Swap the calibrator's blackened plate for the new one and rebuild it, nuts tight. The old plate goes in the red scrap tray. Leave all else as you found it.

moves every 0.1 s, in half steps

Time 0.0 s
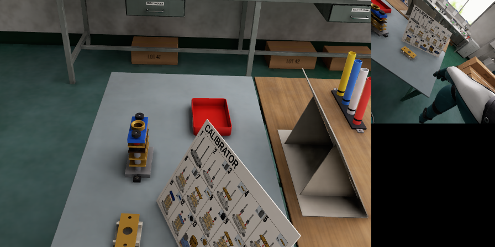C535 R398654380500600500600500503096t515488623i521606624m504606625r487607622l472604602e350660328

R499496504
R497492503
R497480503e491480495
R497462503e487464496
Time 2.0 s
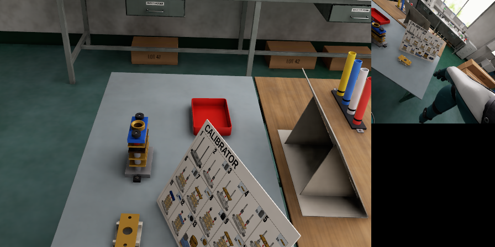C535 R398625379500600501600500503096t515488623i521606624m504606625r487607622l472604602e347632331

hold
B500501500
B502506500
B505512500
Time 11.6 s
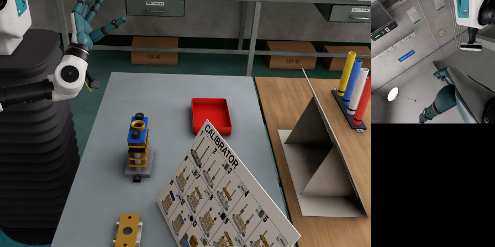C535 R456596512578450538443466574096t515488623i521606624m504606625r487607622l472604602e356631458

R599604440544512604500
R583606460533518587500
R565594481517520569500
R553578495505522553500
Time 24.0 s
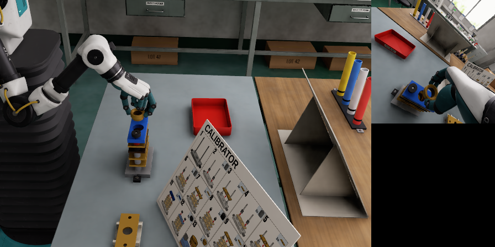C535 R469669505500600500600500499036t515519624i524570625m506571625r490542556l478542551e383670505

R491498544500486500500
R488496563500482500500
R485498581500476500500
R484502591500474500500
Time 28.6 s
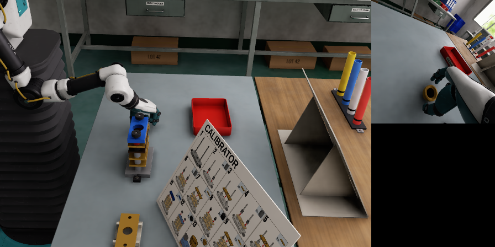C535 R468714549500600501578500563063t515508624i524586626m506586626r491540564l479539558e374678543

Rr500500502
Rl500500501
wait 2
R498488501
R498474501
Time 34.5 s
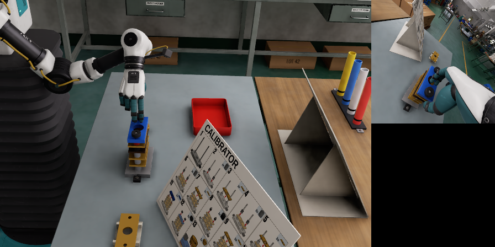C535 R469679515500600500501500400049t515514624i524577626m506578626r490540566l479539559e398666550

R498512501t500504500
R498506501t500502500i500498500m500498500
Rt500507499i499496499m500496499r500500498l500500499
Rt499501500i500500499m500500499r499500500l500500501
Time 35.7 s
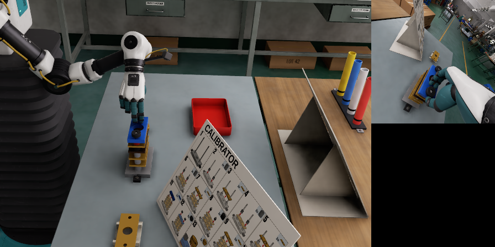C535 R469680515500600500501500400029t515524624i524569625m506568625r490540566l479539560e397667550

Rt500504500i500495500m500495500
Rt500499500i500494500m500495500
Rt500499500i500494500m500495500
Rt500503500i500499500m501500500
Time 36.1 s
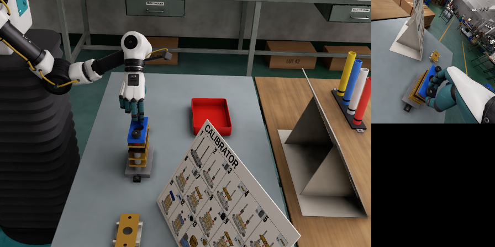C535 R469680515500600500501500400023t515524625i524563626m506563626r490540566l479539560e397667550

Rt502519495i498493497m500494497r500500498l500501498
Rt504534487i497486494m499488493r500500497l501500497
Rt505542480i497480492m499482491l501500497
Ri497480492r500500497l501501497
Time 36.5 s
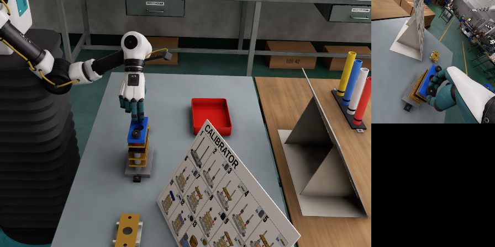C535 R468680515500600500501500400018t514529624i524563625m506562624r490540564l479539557e397667550

R498496501i497478491m500482491r500500497l501500497
Rr500500497l500500498
Rt506539481r500500497l500500498
hold
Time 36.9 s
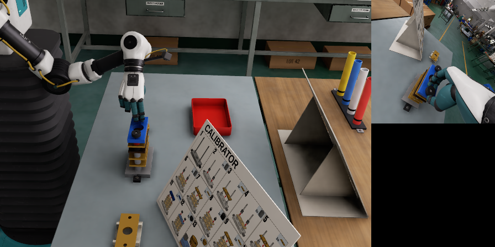C535 R468680515500600500501500400018t513529624i527562625m509562624r490540560l479540554e397667550

Rt508539481i493480492r500501497l500501498
hold
R501496502500496500500
R501496502500490500500t509540481r499501498l500501499
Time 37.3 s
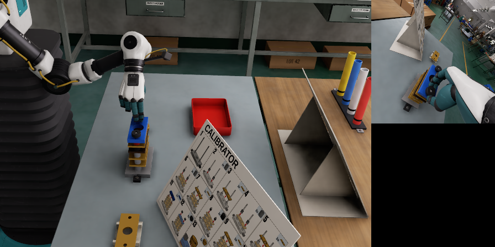C535 R468680515500600500502500400018t513529624i523563625m509562624r490541558l479540552e397667550

R501496502500480500500
R501496502499472498500
R502496503499464498500t508540480r500502499l500501499
R502496503500460500500
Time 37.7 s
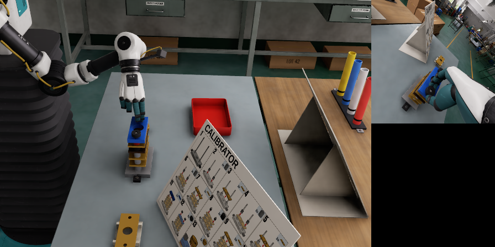C535 R468680515500600500521500402019t517529624i522564626m509562624r490542556l478542551e393669550

R502496503500458500500
R502496503500456500500
R502496503499456498500
R502496503499456498500
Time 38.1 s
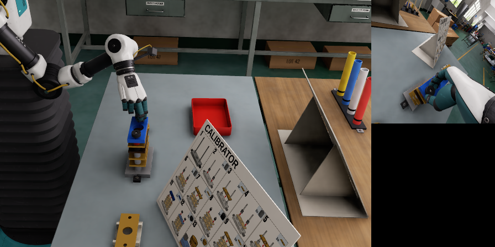C535 R468680515500600500548500412019t519529624i522564626m509561624r490543556l478542551e389671550

R503496505502456499500t502539481i498477491
R503496505502456499500
R501496506500456500500
R501494506499458498500
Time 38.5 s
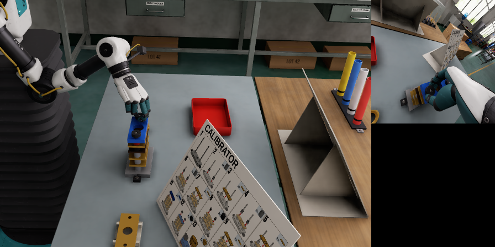C535 R468680514500600500571500429019t518529624i522564626m509562624r490543556l478542551e385673546

R502496508500456500500
R502496508502458499500
R501496506502456499500
R500496507502456499500
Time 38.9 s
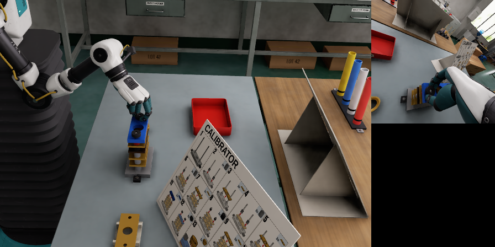C535 R469680514500600500588500452019t518529624i523564626m509562624r490543556l478542551e382675540

R500496507500456500500t502539481
R500496507500456500500
R500496507500456500500
R498496508502456499500
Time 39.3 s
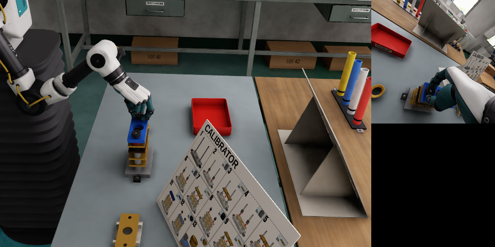C535 R469680514500600499598500478019t516529624i523564626m509562624r490543556l478542551e381676532

R497496506502456499500
R497496506502458499500
R497496506500458500500
R497496506501456502500
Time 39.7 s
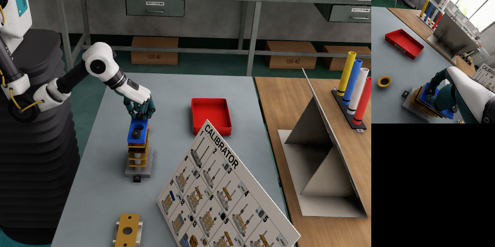C535 R469680515500600500600500506019t515529624i523564626m509562624r490543556l478542551e379676520

R496496505501456502500
R496496505503456501500
R496496505502456499500i498478491m496480491
R494496506502456499500
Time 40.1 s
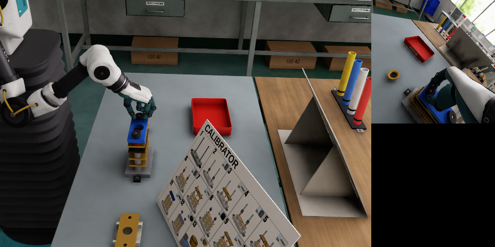C535 R469680515500600500595500531019t515529624i523564626m507562625r490543556l478542551e379673508

R494496506500458500500
R496496505500458500500t506538482m501487494
R496494505501456502500
R496494505501456502500
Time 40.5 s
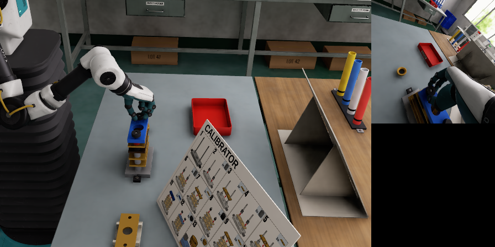C535 R469680515500600500581500559016t513530624i525564626m503560624r490543556l478542551e380669500

R496496505500456500500
R496496505500458500500
R496496505500456500500
R496494505501456502500
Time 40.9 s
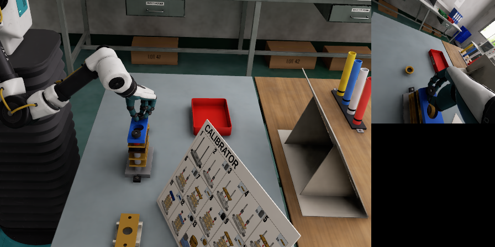C535 R469680515500600500561500579016t513530624i525564626m503560624r490543556l478542551e384665496

R496494505501456502500
R495494503500458500500
R495494503500458500500
R495494503500458500500
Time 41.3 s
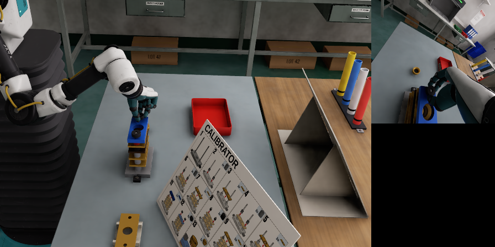C535 R469680515500600500537500593016t512530624i525564626m504560624r490543556l478542551e390662496

R496494505500460500500t509537482i495477490
R495496503500464500500
R495494503500474500500
R493494504500482500500
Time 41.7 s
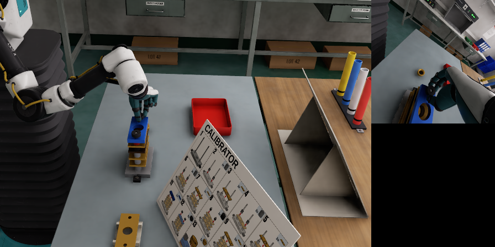C535 R469680515500600501517499599017t514530624i524564626m503560624r490543556l478542551e395660498

hold
hold
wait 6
R493496504498506501500t504522492i498486495m501493497
R493496504498516501500t500502500i500499500m500499500
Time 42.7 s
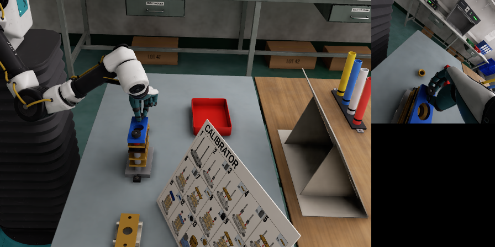C535 R469680515500600501515499599017t514530624i524564626m503560624r490543556l478542551e395660499

R492496502500534500500t500498500i500502500m500502500
R494496501500548500500t501497500i500505500m500504500
R496496500500562500500t502492500i500509500m500509500r500499502l500499501
R497498502500570500500t502489500i500511500m501514500r500498504l500498504
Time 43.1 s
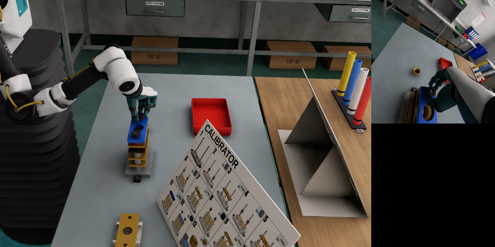C535 R469680515500600500543500590027t514525624i524569626m503565625r490543556l478542551e389663496

R498498501500574500500t501492500i500506500m502513500r500497505l501498506
R499498503500574500500t501497500m502506500r500499506l500499504
R499498503500574500500m502500500l500500502
R498498504500574500500r500500504l500500502
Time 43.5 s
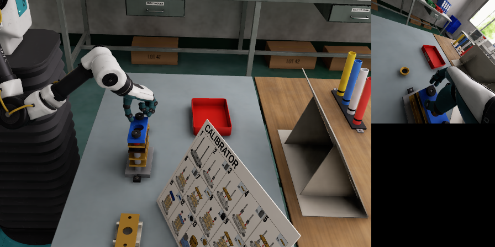C535 R469680515500600501581500558043t515518624i524575626m505576625r490541563l478540556e380668499

R498498504500572500500r500500502
R498498504498574501500r500500502
R498498501498574501500l500500501
R499496503498574501500
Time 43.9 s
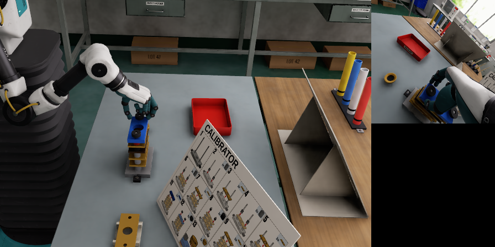C535 R469680515500600501599500512042t515518624i524575626m506575625r490541565l478540558e379675515

R499496503498574501500
R498498504498574501500l501499501
R499498503498574501500
R499498503497572502500
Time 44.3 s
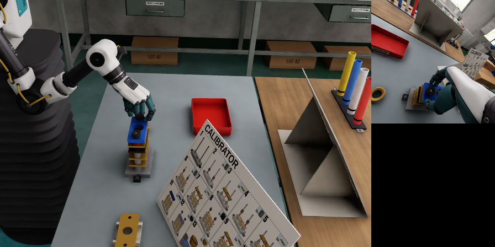C535 R468680515501600502593500463042t515518624i524575626m506575625r490541566l479539559e381676535

R499496503497574502500
R499498503498572501500
R499498503498572501500
R499498503498552501500
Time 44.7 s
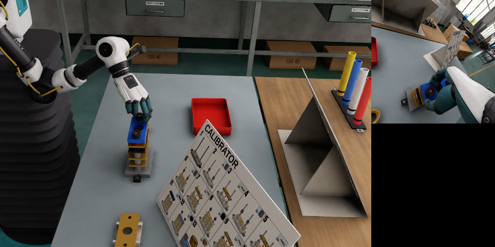C535 R469680515501600500565500424042t515518624i524575626m506575625r490541566l479539559e386673547

hold
R499498503500506500500
hold
hold
R498496501
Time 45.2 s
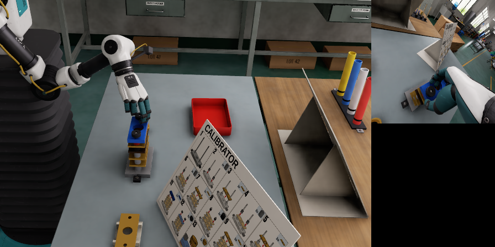C535 R469680515501600500555500417042t515518624i524575626m506575625r490541566l479539559e387672549

R495496496500502500500 B500500503
R490496487500504500500 B500500508
R486498480500506500500 B500500513
R483498475500506500500 B500500516
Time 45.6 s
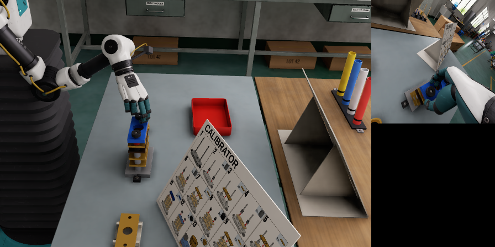C535 R469680515501600500555500416042t515518624i524575626m506575625r490541566l479539559e387673547

R483498473498506501500 B500500517
R482496476498506501500 B500500516
R485496481500506500500 B500500513
R491496487 B500500508
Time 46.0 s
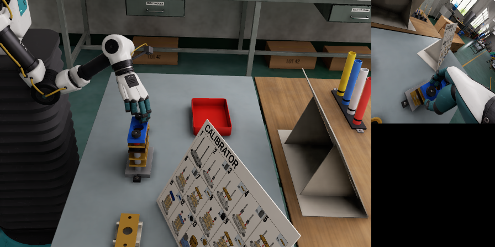C535 R469680515500600500555500417042t515518624i524575626m506575625r490541566l479539559e388674544

hold
hold
hold
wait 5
R498496501500504500500
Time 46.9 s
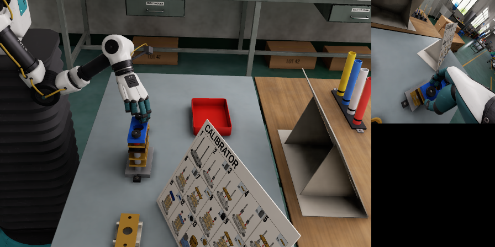C535 R469680515500600500555500417042t515518624i524575626m506575625r490541566l479539559e388674543

R498496501500508500500
R499498503500516500500
R499498503500522500500
R499496503500528500500
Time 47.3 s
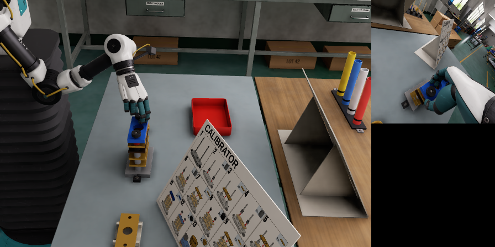C535 R469680515500600500547500412042t515518624i524575626m506575625r490541566l479539559e389673544

R499496503500532500500
R499496503500536500500
R498496501498536501500
R498496501498530501500
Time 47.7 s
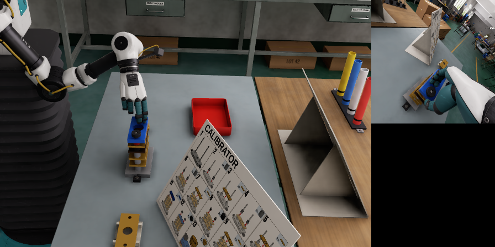C535 R469680515500600500526500403042t515518624i524575626m506575625r490541566l479539559e393671546

R498496501500526500500
R498496501500520500500
R498496501500512500500
R498496501500506500500
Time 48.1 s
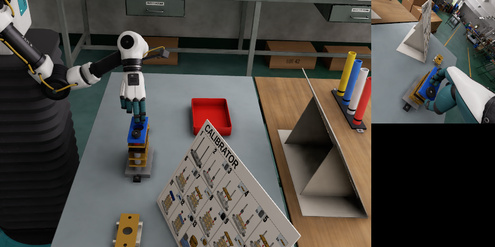C535 R469680515500600500512500401042t515518624i524575626m506575625r490541566l479539559e396670546

hold
hold
R497498504
hold
Rt500505500i500493499m500496500
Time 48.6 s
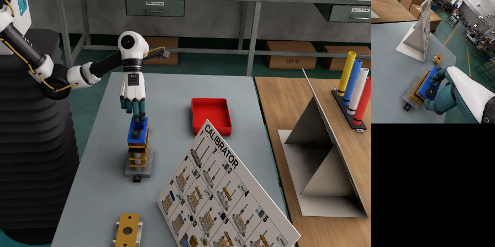C535 R469680515500600500511500401042t515518624i524575626m506575625r490541566l479539559e396670546

hold
Ri500494500m500496500
Rt500504500i500496500m500496500
Ri500496500m500496500
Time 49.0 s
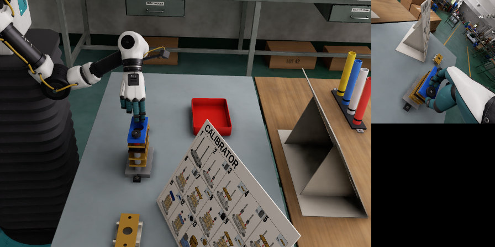C535 R469680515500600500511500401030t515524624i524567625m506569625r490541566l479539559e396670546

Rt500504500i500495500m500496500
Rt500504500i500496500m500496500
Rt500504500i500495500m500496500
Rt500499500i500500499m500496500
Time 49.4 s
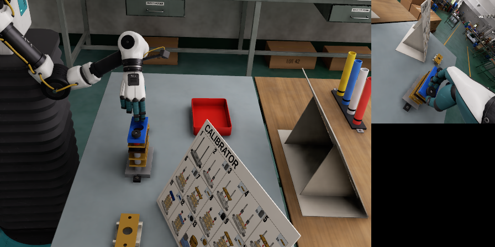C535 R469680515500600500511500401023t515526625i524564626m506565625r490541566l479539559e396670546

Rm500496500
Rt500506499i499496499m500499499
Rt501517496i499491498m500494497r500500498l500500498
R499496503500498500500t501522494i498488497m500492496r500500497
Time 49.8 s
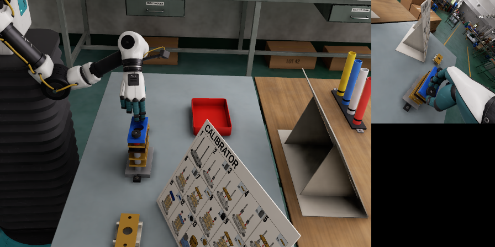C535 R469680515500600500511500401020t515528624i524563625m506563625r490541565l479539558e396670546

R498496501500492500500l501500497
R498496501500484500500m500491497r500500497
R496496502500476500500t502519494r500500497l501501497
R496496502500468500500
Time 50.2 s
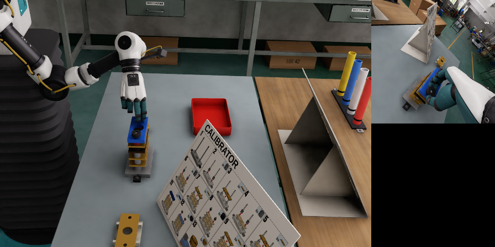C535 R469680515500600500523500403020t515528624i524563625m506563625r490540561l479540555e395671546

R496496502500462500500r500500497l500500498
R496496502499460498500m499492497l500500498
R496496502499458498500
R496496502500458500500r500501498l500501498
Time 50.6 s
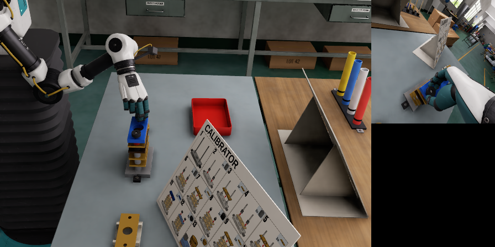C535 R469680515500600500549500413019t516528624i524563625m506563625r490540559l479540553e390673545

R498496501500458500500t501522493i498487496m500491496
R498496501500458500500t501524491i498485495m500490495r500501498
R496496502500458500500t501527490i498484495m500489495r499501499l500501499
R496496502500458500500r499501499
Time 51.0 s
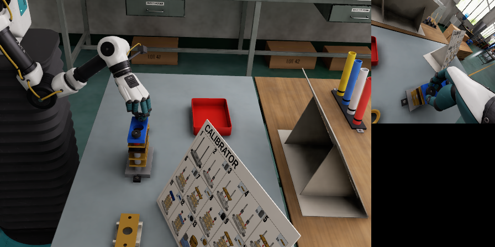C535 R469680515500600500571500430019t516529624i524563626m506562624r490542557l478541551e386675540

R496496502500460500500
R496496502500458500500r500501499
R498496501500458500500
R498496501500458500500
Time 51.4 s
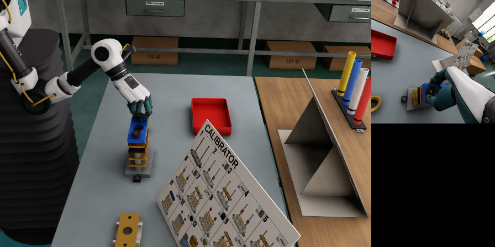C535 R469680515500600500588500452019t516529624i525562626m506562625r490543556l478541551e383677533

R498496501500458500500
R498496501502458499500
R498496501502458499500
R498496501500458500500
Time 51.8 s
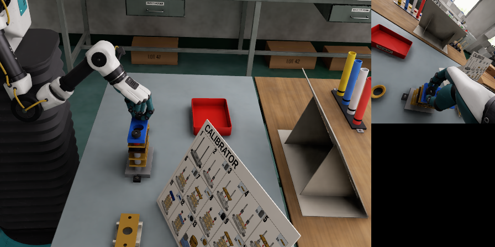C535 R469680515500600500598500479019t516529624i525562626m506562625r490543556l478541551e380677522

R498496501500458500500
R498496501500460500500
R498496501500460500500
R498496501500458500500
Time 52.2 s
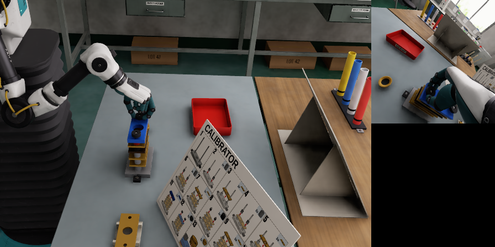C535 R469680515500600500600500507018t516529624i525562626m506563625r490543556l478541551e378674510

R498496501500458500500
R496496502501458502500
R498496501501458502500t500526490i496484493m500490496
R498496501503458501500
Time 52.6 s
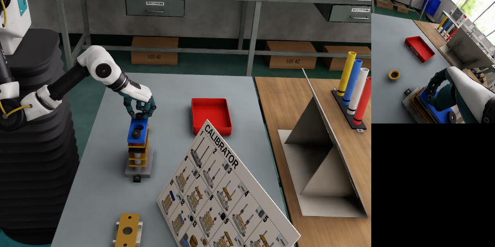C535 R469680515500600500594500535019t515529624i524563625m506563625r490543556l478541551e377669497

R498496501502460499500
R498496501500460500500
R500496500500460500500
R500496500500458500500
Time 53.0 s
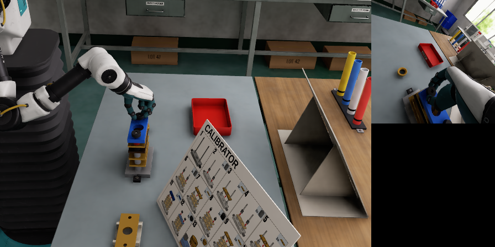C535 R469680515500600500580500560019t515529624i523563625m506563625r490543556l478541551e378664489

R500496500500458500500
R500496500500458500500
R500496500500458500500
R500496500500458500500
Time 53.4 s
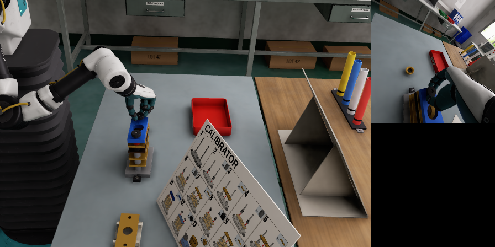C535 R469680515500600500563500578019t514529624i523563625m506563625r490543556l478541551e382660486

R500496500501458502500
R500496500501458502500
R498496501500458500500
R498496501500458500500t503526491i498483494
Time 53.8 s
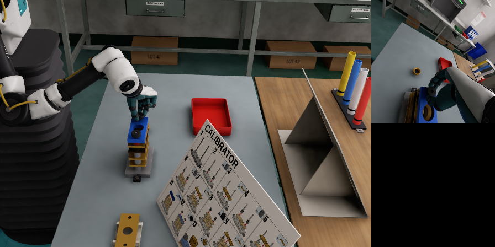C535 R469680515500600500535499594019t514529624i523563625m506563625r490543556l478541551e388658487

R498494501500460500500t503523492i498485495m500490496
R498494501498460501500t502520493i498486495m500492497
R498494501498464501500t502518495i498487496m500493498
R498494501500470500500t502521493i498486495m500491497
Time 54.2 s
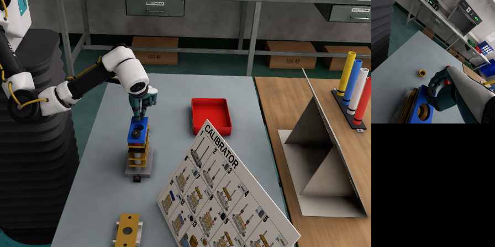C535 R469680515500600500510500599019t515529624i524563625m506564625r490543556l478541551e394658491

R498496501500480500500t502519494m500492497
R498496501500488500500t501518494i498487495
hold
hold
